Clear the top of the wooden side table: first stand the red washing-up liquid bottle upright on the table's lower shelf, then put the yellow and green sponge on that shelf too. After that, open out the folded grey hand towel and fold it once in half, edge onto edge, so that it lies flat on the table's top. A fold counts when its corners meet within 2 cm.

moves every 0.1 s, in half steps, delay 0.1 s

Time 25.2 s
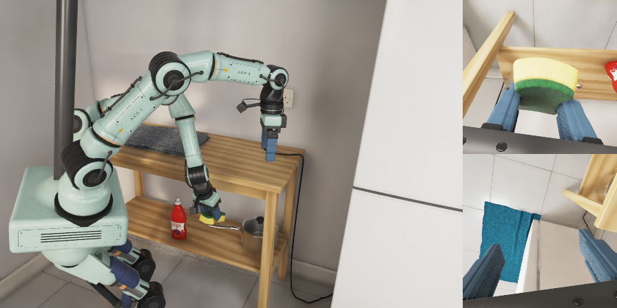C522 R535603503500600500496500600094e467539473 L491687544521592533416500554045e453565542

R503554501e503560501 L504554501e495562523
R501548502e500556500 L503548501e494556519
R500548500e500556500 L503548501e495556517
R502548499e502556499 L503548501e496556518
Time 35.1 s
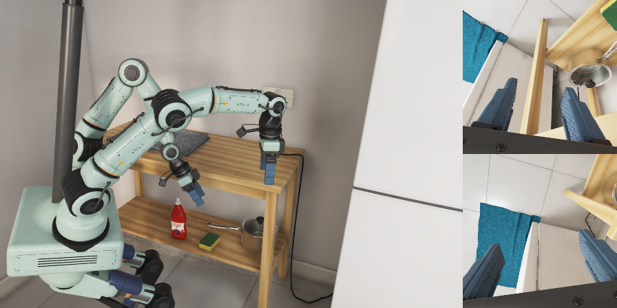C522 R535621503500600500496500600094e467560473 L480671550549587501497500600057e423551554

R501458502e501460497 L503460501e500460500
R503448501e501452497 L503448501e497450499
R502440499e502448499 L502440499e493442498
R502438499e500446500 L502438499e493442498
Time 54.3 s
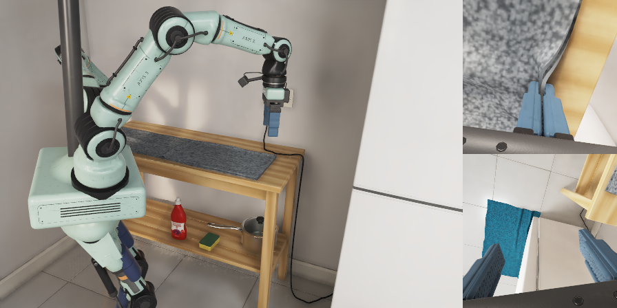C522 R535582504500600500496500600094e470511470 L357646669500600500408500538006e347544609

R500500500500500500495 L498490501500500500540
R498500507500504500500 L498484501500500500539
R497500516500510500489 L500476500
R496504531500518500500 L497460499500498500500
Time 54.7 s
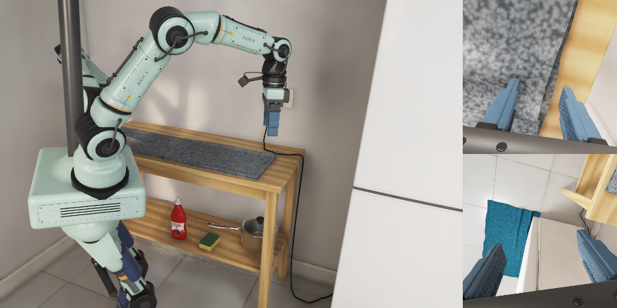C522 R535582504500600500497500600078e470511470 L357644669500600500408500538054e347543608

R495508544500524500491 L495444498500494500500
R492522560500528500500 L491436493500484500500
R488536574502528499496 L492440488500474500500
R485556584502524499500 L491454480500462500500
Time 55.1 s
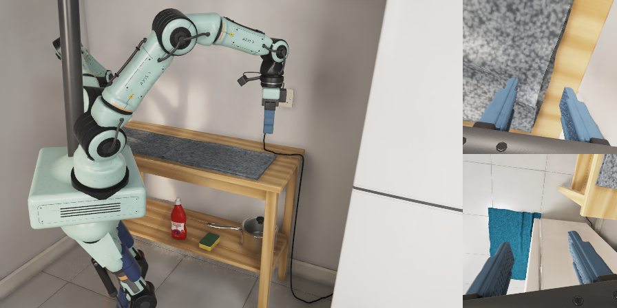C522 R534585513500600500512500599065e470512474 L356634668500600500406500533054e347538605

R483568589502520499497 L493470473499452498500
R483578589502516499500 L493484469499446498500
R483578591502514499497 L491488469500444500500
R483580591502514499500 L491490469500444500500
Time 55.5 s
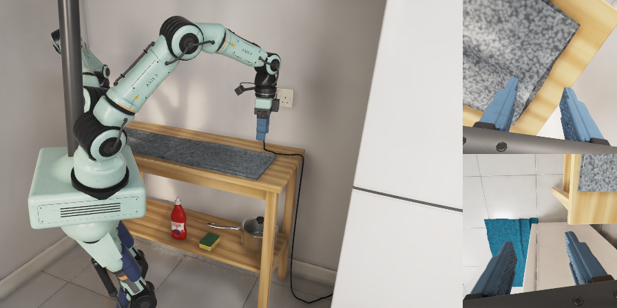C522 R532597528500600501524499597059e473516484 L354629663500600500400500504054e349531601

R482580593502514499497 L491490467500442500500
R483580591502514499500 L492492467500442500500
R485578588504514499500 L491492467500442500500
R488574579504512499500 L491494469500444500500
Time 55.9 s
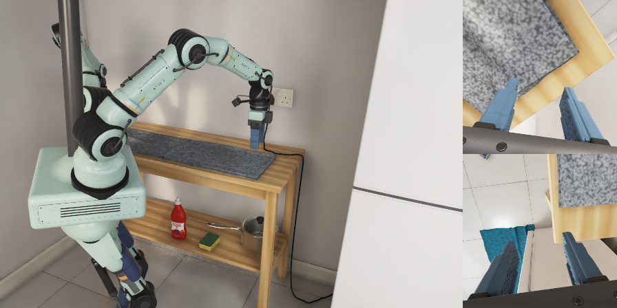C522 R529611545501600502533498594056e476524496 L353627658500600500405500468054e351525597

R489568565502510499500 L489500470499442498500
R495558551 L493508473501442497500e500490487
R500552536500504500503 L493516475501442497500e491496486
R504546524 L491522475502442499500e490498489
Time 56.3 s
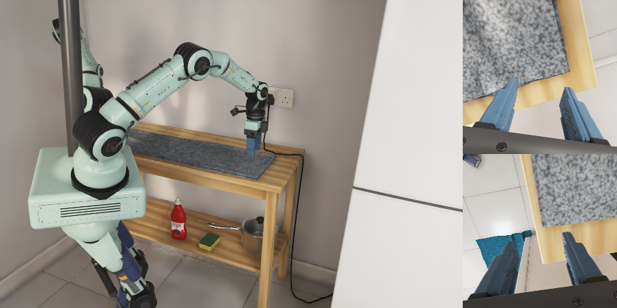C522 R528623557501600503538497593057e478534506 L351628652501600501423501436054e353521595

R506542517502500499495 L491524475503444497500e491500493
R505536515 L493522479504448499500e491500493
R505534513 L493518481502454499500
R503526509 L495514487502466499500
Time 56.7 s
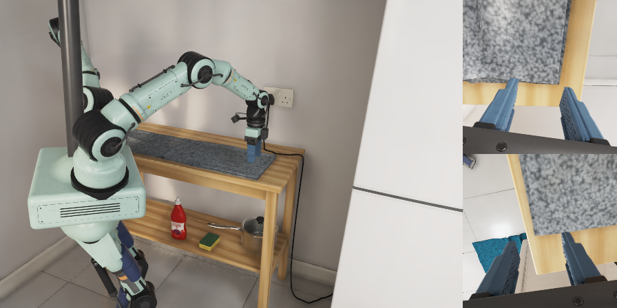C522 R529631560501600503538497592054e480540510 L350632648501600503449503414054e352521593

R502516506 L494510489501476497500
R501508504
L499502498500494500500
hold
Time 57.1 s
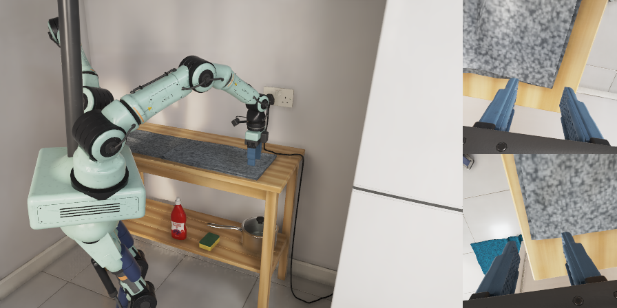C522 R529634561501600503538497592054e480543511 L349633647502600503462504408054e351521593

hold
hold
R503512501 L500514500
R503528503 L498528501
R504550505 L497548499e471534514
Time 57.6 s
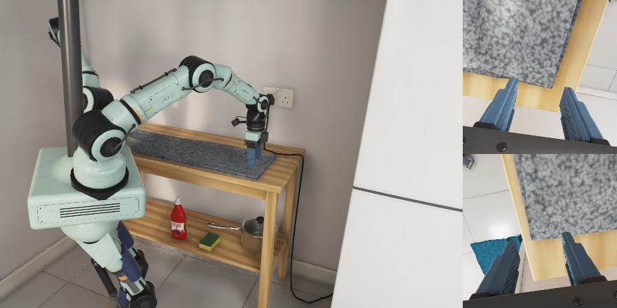C522 R529634561501600503538496592054e480544512 L349634647501600503462504408054e351521593

R503560508 L496558499e463542515
R502560506 L497558499e460546514
R502550506 L500548500
R503536503 L500534500
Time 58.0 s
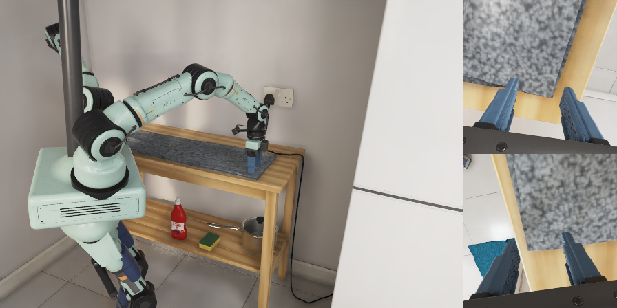C522 R530644562501600503538497592054e482550514 L348643646501600503462503408054e346528596

R500526500 L499524498
L499514498e490512501
L500506500e491508499
Le496504499
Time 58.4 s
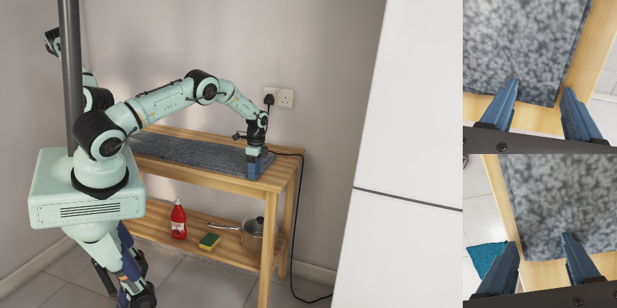C522 R530649562501600503538496592054e483554515 L348648646501600503462504408054e344532597

hold
R500502500
R500502500500500500460 L500500500500500500460
R500502500500500500460 L500500500500500500460
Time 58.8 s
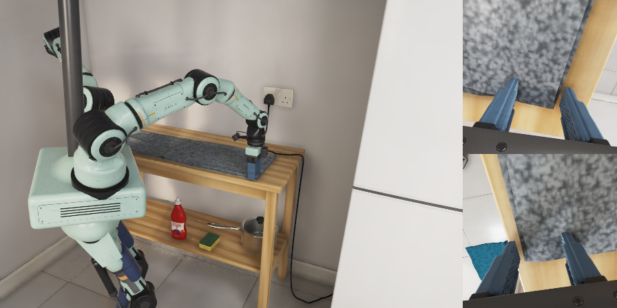C522 R530649562501600503538496592054e483553515 L348649647501600503462504408054e343532597

R500500500500500500460 L500500500500500500460
R499502498498500501491 L500500500500500500490
R499502498498500501495 L500500500500500500494
R499502498500500500495 L500500500500500500494
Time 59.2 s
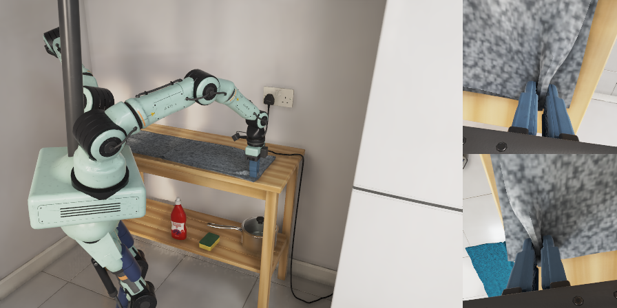C522 R530649563501600504538496592011e483554515 L348649647501600503462504408013e343532597

L500500500500500500495
L500500500500500500495
hold
hold
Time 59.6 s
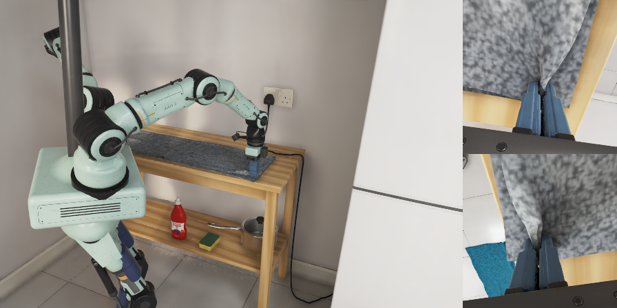C522 R530649562501600504538496592008e483553515 L348648647501600503462504408008e343532597

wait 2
R503488501 L501488502
R504474505 L500474506502500499500
R507446508504500499500 L502448512504500499500
R511424513506500498500 L503426520506500498500
R514400521509500497500 L506402528509500497500
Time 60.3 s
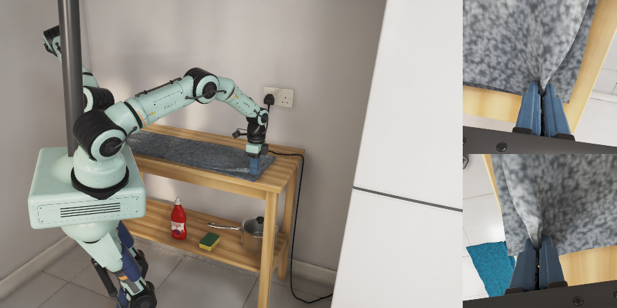C522 R531645563501600504538496592008e482552514 L348644647502600504462505408008e344529596

R516388528513500495500 L508390535513500493500
R517380536519500493500 L513382542518500491500
R519380542523500492500 L515382548522500490500
R519382548525500491500 L516382552525502491500
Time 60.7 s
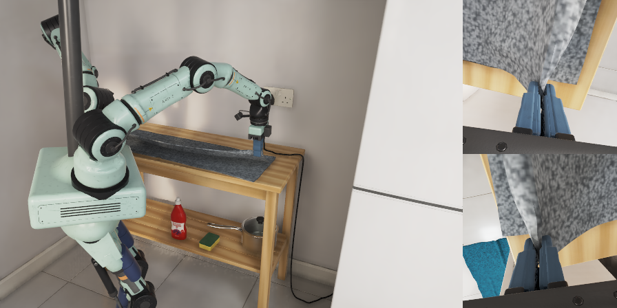C522 R533626568504599512538487592008e480543511 L350626653505599511463512408008e347520588

R521382548526500489500 L518382551526502491500
R517378543526500489500 L516380545526500491500
R514378533524500489500 L512378534526500489500
R507376519523500492500 L505376520524500489500e499474439
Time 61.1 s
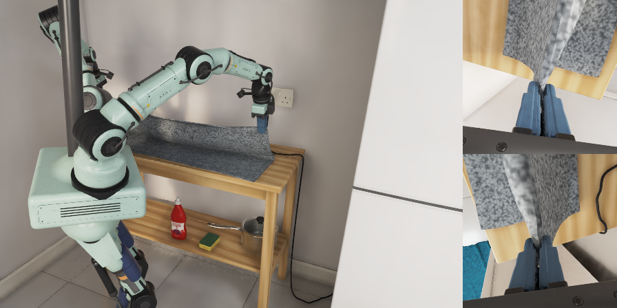C522 R537604576511596527537471588008e478536508 L353604662511596526463529412008e350513580

R504374505523500492500 L500374506522500490500e491480433
R500372494521500493500 L496372495520500491500
R495374487519500493500 L493372487520500491500
R493374481517500494500 L491374482518500491500
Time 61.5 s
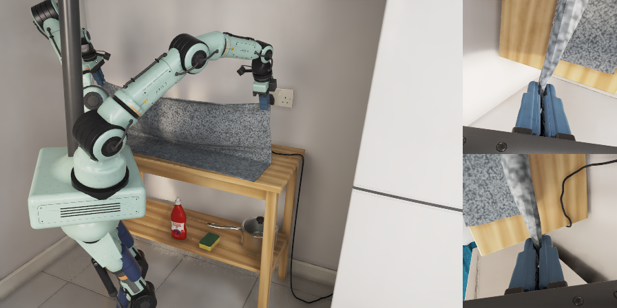C522 R538582578516590540535457583008e475527502 L354582664516591539465542416008e350509569

R491376474514500493500 L488374477517500494500
R489378468513500493500 L485376469513500495500
R485382463511500496500 L483380464511500496500e489500445
R487392462509500497500 L482390462509500495500
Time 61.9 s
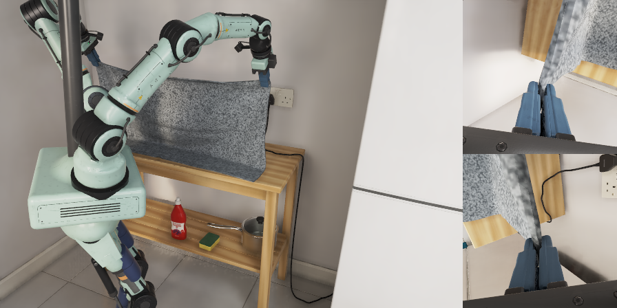C522 R536559574520585548532448579008e471518494 L353559660520585548467552421008e349507557

R488406466508500497500 L484404467507498495500
R491430475 L487428475506498498500
R495454485504500499500 L492452484
R497476492 L495476491502500499500
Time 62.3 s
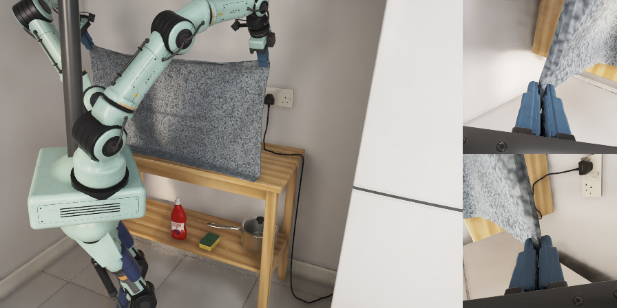C522 R534542568521582552531443576007e467514489 L350542654522583552469556424008e348506550

L497490497
hold
hold
hold
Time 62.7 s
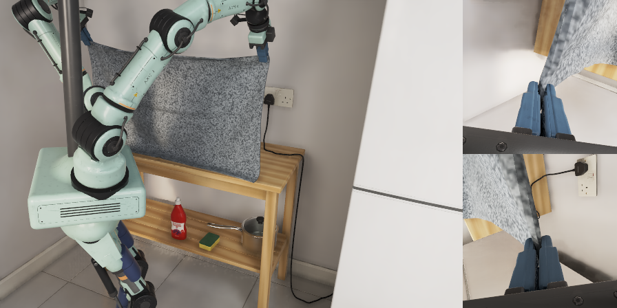C522 R533539567522582553531443576007e467513488 L349538653522582553469557424008e348506550

hold
hold
hold
hold
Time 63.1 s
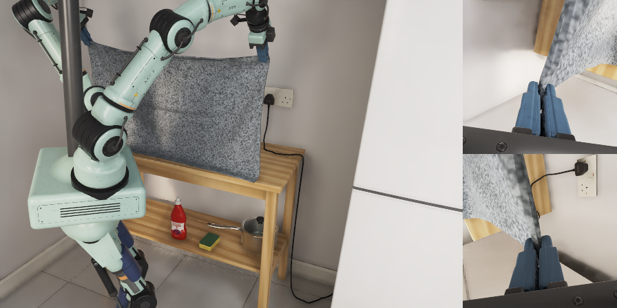C522 R533539567522582553531443576007e467513488 L349538653522582553469557424008e348506550

hold
hold
hold
hold
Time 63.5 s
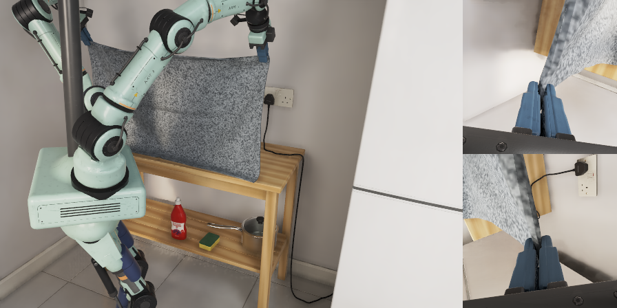C522 R533539567522582553531443576007e467513488 L349538653522582553469557424008e348506550

hold
hold
hold
hold
